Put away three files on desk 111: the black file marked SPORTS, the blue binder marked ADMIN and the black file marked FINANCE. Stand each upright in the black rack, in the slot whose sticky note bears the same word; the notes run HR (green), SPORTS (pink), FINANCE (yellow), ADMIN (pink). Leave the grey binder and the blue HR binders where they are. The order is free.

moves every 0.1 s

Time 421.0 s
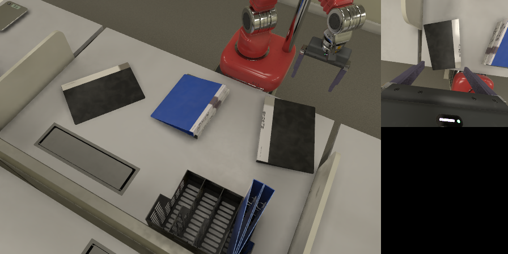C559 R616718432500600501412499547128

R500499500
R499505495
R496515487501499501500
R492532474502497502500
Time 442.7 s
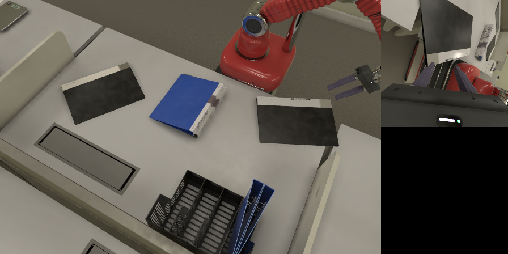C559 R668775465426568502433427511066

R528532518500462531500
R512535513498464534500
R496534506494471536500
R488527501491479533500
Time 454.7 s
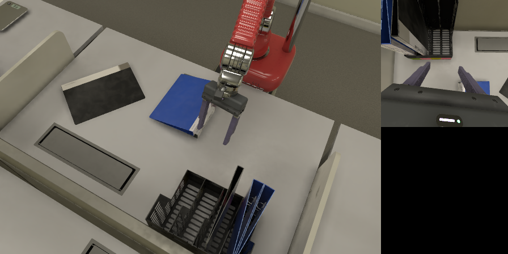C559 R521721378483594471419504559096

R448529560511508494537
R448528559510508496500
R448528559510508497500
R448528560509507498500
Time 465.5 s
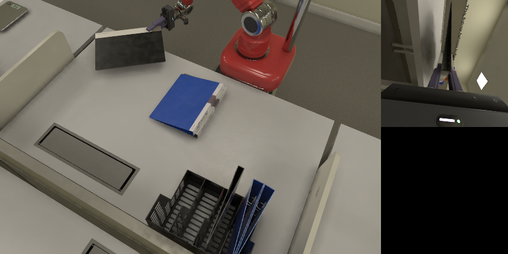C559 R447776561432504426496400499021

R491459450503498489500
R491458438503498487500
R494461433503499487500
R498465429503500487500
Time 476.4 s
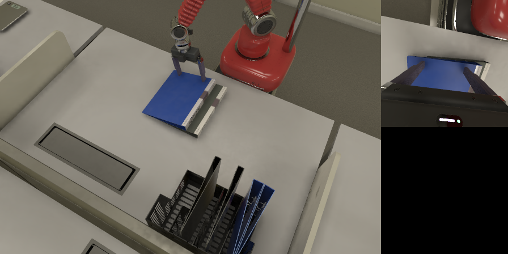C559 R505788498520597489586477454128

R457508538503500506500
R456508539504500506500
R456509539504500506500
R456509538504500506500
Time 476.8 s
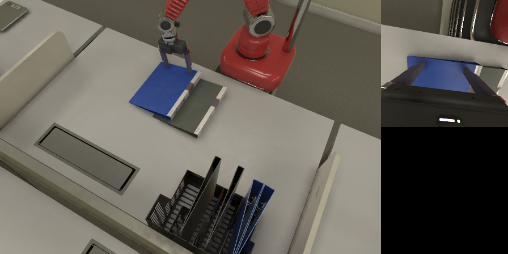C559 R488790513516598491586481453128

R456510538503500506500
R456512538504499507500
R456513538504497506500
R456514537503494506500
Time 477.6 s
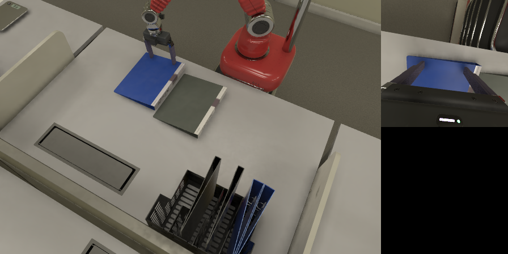C559 R469792527512599494588487455128

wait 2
R499501500
R498503500500499501500
R497506501500499502500
R495509502501499503500
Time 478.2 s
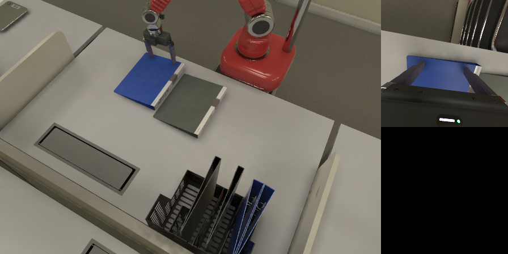C559 R469792527512599494588487455128

R493512504501498503500
R489514507501497504500
R484514511501495504500
R479514516502493504500
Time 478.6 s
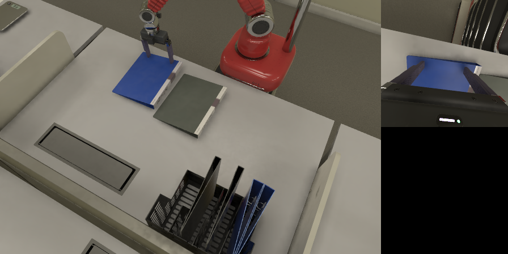C559 R464792530512599494590487459128

R472514521502491504500
R467514525501488504500
R464514527501485504500
R463514527501483504500
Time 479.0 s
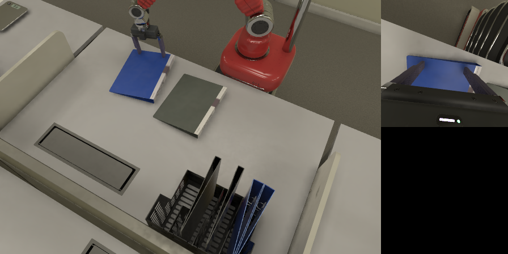C559 R452792538513599496596487474128

R463514525501481504500
R464514523501480504500
R466514520501479504500
R469514517501478504500
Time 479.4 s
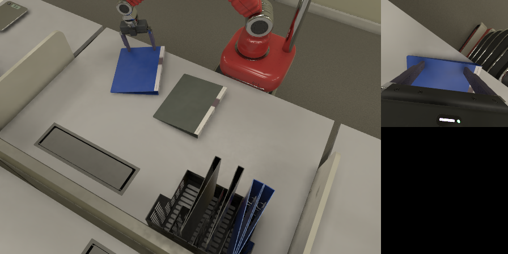C559 R438792547513599499599487499128

R471514514501478504500
R473514512500478504500
R474514510500477504500
R475514508500477504500
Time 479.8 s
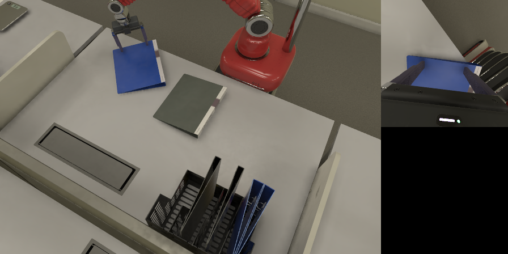C559 R429792550513599502596487523128

R476514505500477504500
R478514504499478503500
R479513502499478503500
R479513501499477503500
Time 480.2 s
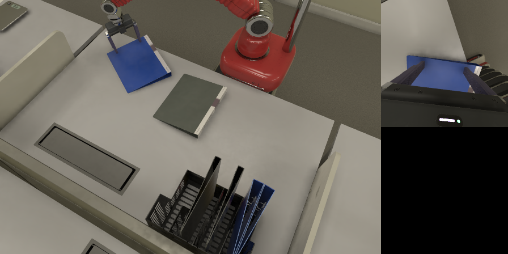C559 R419792552512599506585487552128

R480513499499477503500
R481513498499477503500
R482513497498478503500
R483513496498478503500
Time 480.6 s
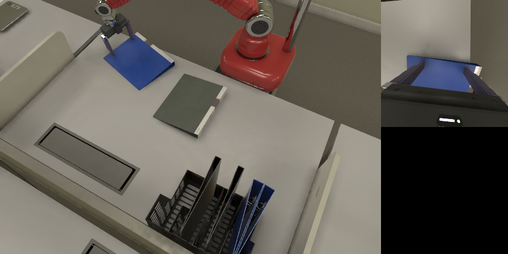C559 R412792551509599509567487573128

R483513494498477503500
R484513492498477502500
R485513491498477502500
R487513491498477502500
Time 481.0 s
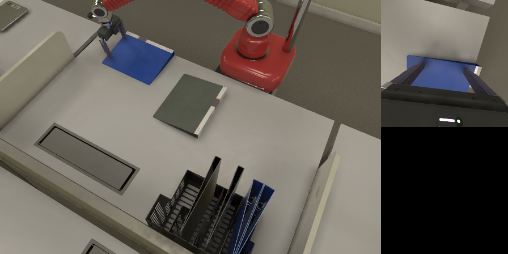C559 R406792549506599511544487589128

R489513490498477502500
R490513490498477501500
R491513489498477501500
R493513489498477501500
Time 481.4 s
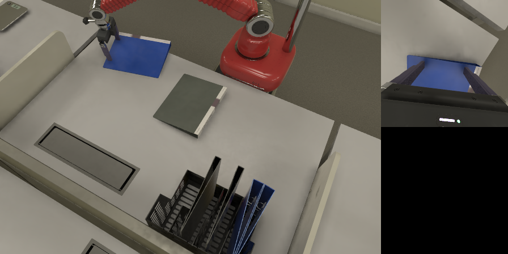C559 R402792545502599512517487598128

R496511489498478501500
R498508490498480500500
R499497492498484500500
R500485495498489500500
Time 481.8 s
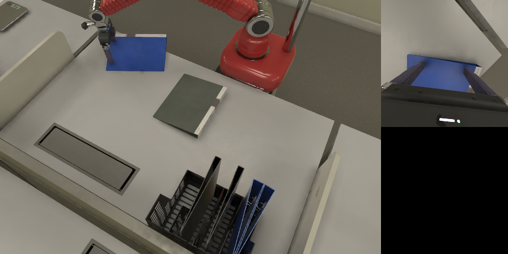C559 R401792542500599512495488599128

R500476498
R499475500498498501500
R500485500
hold
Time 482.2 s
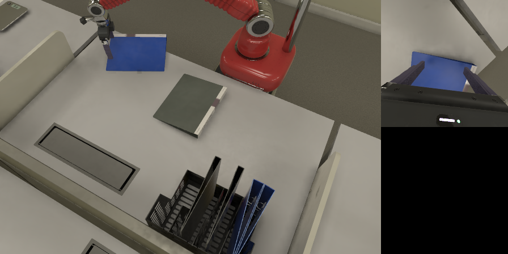C559 R401784542499599510492490599128

hold
hold
R501491508503495503460
R502484516505489506460
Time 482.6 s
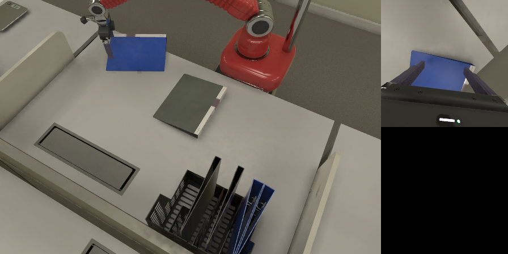C559 R401783544496599512488487598128

R505477529509480511460
R508476539513473515500
R511474544515469518460
R513477543515469519466
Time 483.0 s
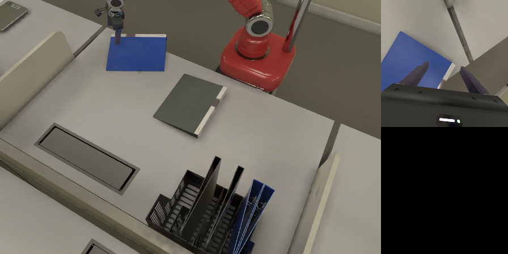C559 R404774559469593521458467584099

R515481542514469520500
R517484539513469520500
R520488537512470520500
R523492533511471520500
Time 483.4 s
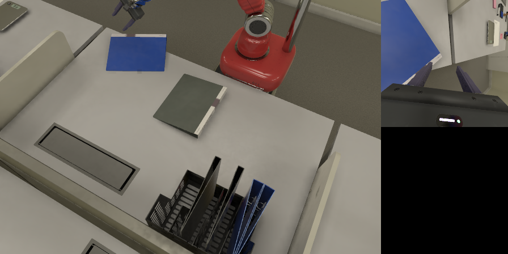C559 R410769572441579517442443558079

R527498529510471519500
R530503526510470518500
R535510522509470518500
R541516516508470518500
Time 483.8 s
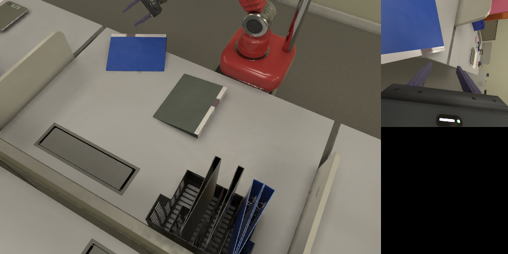C559 R424772584418557494443421521079

R546521511508470519500
R552525505506471521500
R557527499504472523500
R560527493501474524500
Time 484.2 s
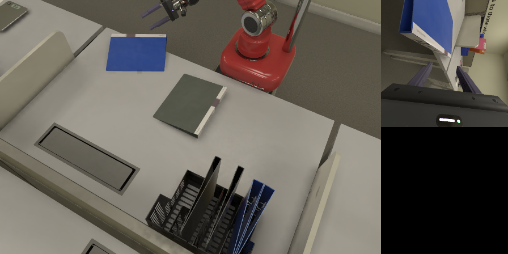C559 R445782585413534464465406495079

R559525488498477524500
R557523486495481523500
R548519486494485519500
R535514489494490513500
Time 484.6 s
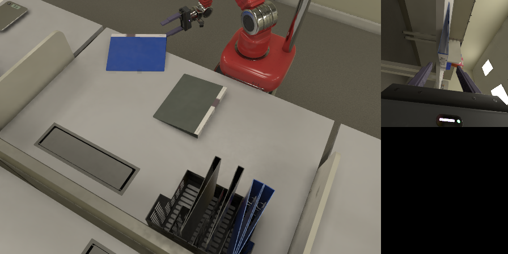C559 R466790580419506442495400497079

R520508492496494508500
R510503496498496504500
R503500498
R500500500
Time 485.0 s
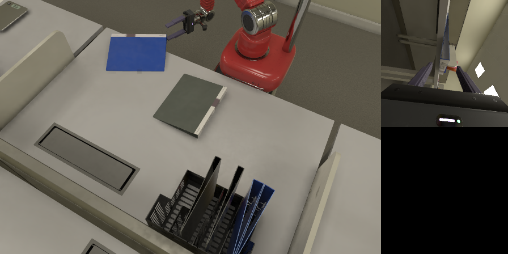C559 R470791578421500439500400500079

hold
hold
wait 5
R494498495500500500479
R487498490
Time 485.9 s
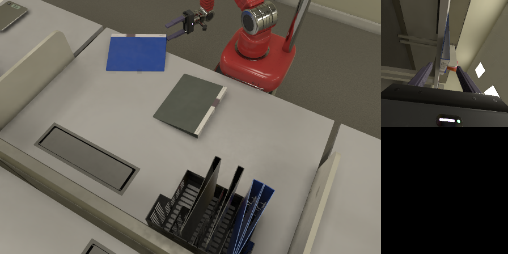C559 R470792578421500439500400500079

R479499484
R474499481
R473499479
R475498481
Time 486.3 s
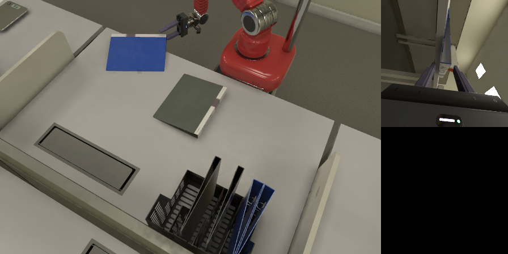C559 R460792571421500438500400500058

R478498483
R480498485
R485498488
R490498493
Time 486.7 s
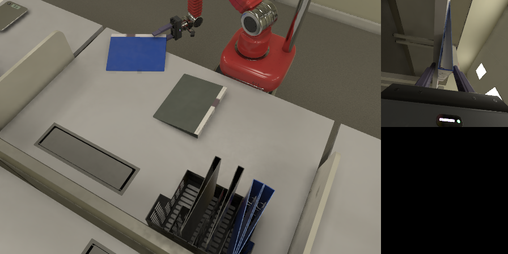C559 R452792565421500438500400500058

R496499496
R498499499
hold
R500498500500500500460
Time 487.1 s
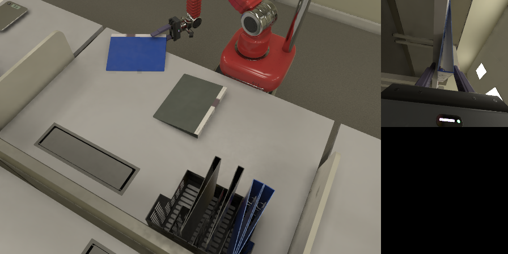C559 R451792564421500439500400500058

R501498500500500500460
R500498500500500500460
R500499500
R500499500500500500460
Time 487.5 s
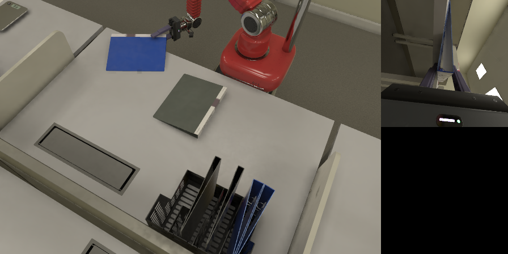C559 R451792564421500438500400500040

R500499500500500500460
R500498500500500500465
hold
R500497500
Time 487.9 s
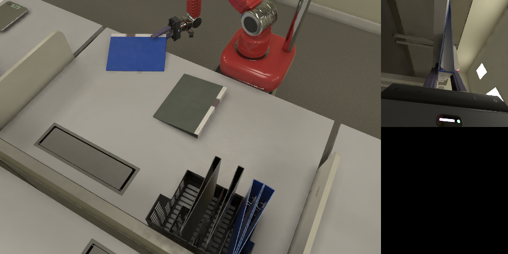C559 R451792564421501438499400500033

R500492500
R500486500
R500476500
R500470500
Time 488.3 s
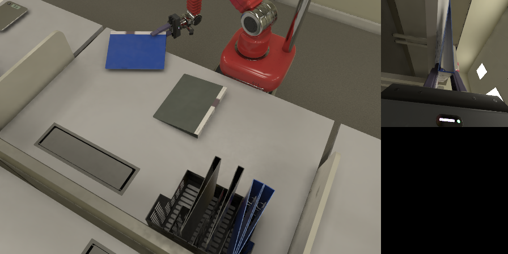C559 R451786564421501439499400499033

R500472500499500502500
R500479500
R500488500
hold
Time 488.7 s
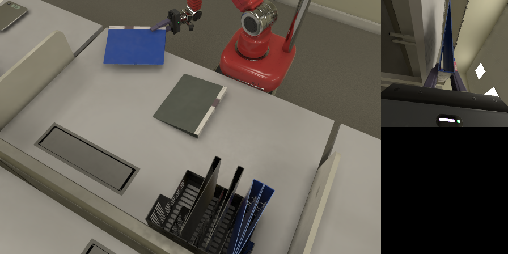C559 R451779564421501439500400499033

hold
hold
R497488491499498499500
R494478480500497496500
R491468461502496491500
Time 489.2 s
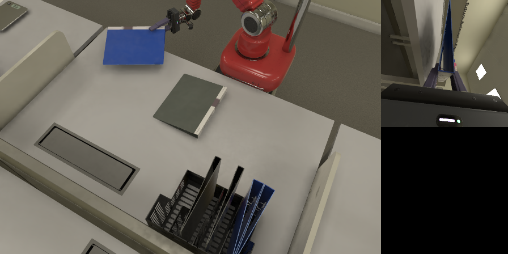C559 R450776560422503437497400499033

R490464447503495488500
R489463434502494486500
R491466428502495485500
R494469424502498485500
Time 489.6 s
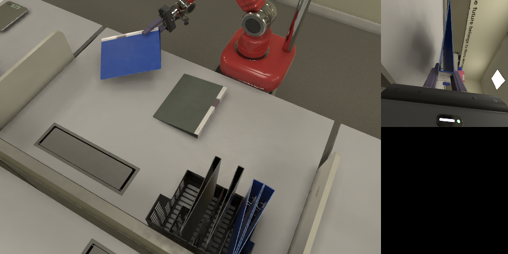C559 R446763536429522433477403493033

R497470423501499485500
R501471424499501486500
R503471424498502487500
R507469424496503488500
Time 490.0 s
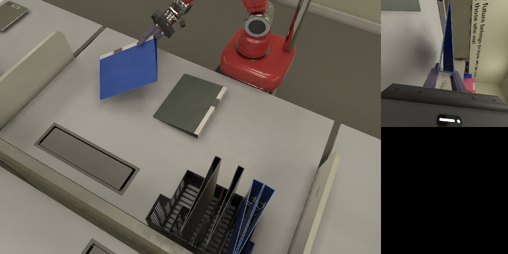C559 R447753506434538436457410492033

R510468424495503489500
R515466425494503491500
R518465426493503492500
R522463428491502492500
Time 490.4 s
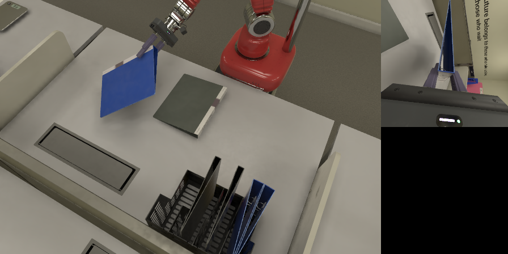C559 R452742480436544437445417498033

R525461429491502492500
R529460431490503491500
R532460433490503491500
R536461436490503490500
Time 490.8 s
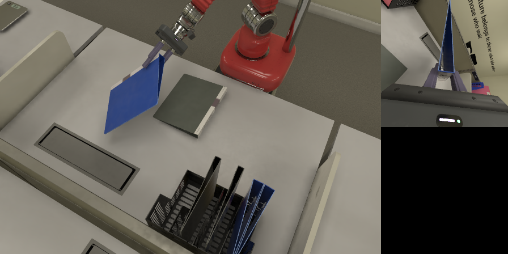C559 R464727449438546436433426511033

R539460437490503489500
R543461438489504486500
R545463440490505484500
R546467444491506482500
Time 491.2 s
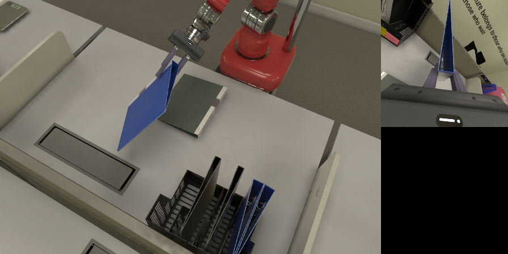C559 R481713426443551435422443524033

R546471447492506481500
R549476447494507479500
R554479445496508476500
R556482442498509474500
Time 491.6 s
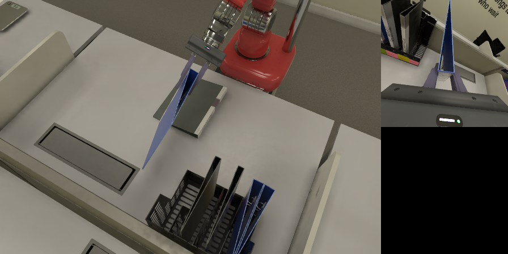C559 R501703406453563439412470537033

R555487440499509473500
R544492447500508478500
R529496460500505485500
R513498475500502492500
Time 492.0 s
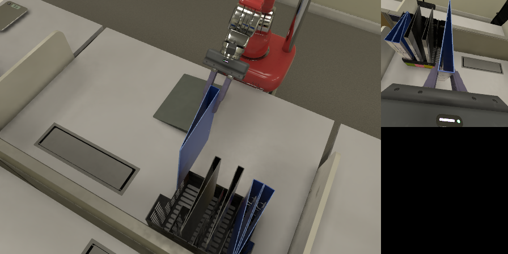C559 R519700387466576445412495547033

R504498486499501496500
R501498494
R500498498499500500500
hold
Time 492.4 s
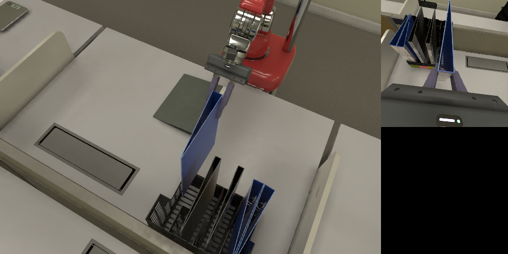C559 R522700382470578446412500548033

hold
hold
R495498491
R489498480
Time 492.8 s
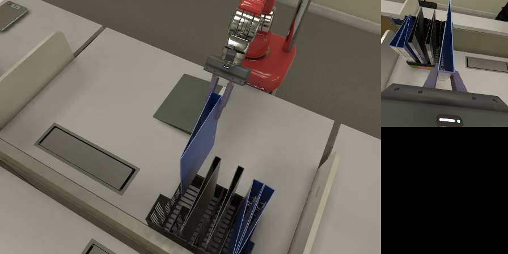C559 R520700380470578446412500548033

R481500464
R477501454
R474504449498500500500
R475505453
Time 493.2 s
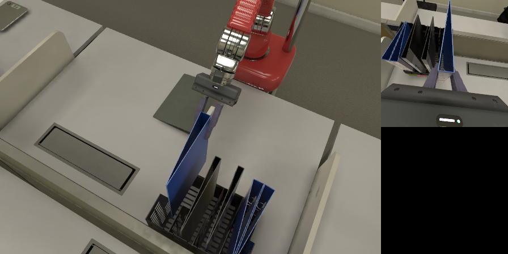C559 R512702362471579446412500548033

R479509462
R485514473
R492518485
R497522494
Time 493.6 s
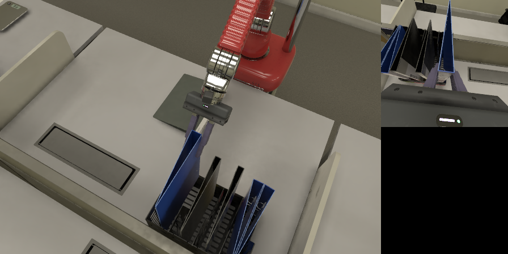C559 R506709352471578445412500548033

R500529499
R501538501
R501546501
R501549502
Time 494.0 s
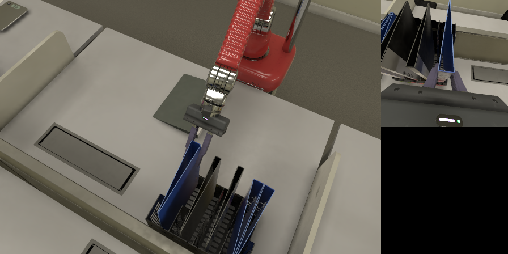C559 R507723352470578445412501548033

R500544502
R501534502
R500521501
R501510500
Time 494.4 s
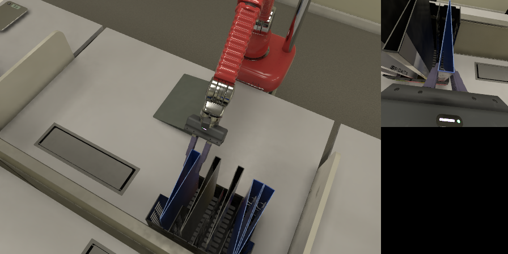C559 R507739352471578445412500548033

R500502501
hold
R500502501
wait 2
R500502501500500500514
R500502501500500500508
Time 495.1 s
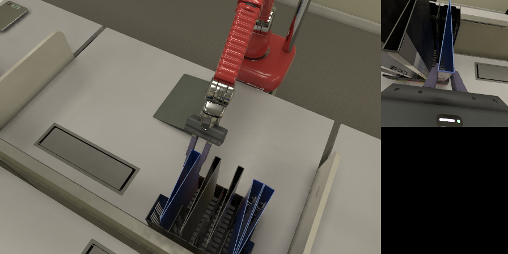C559 R507739352470578445412500548033

hold
hold
hold
hold
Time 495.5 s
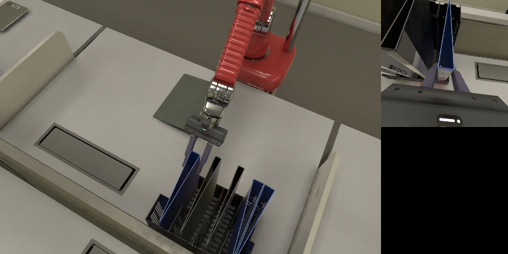C559 R507740353470578445412500548041

R501496502500500500509
R503491505
R506483510
R510474517
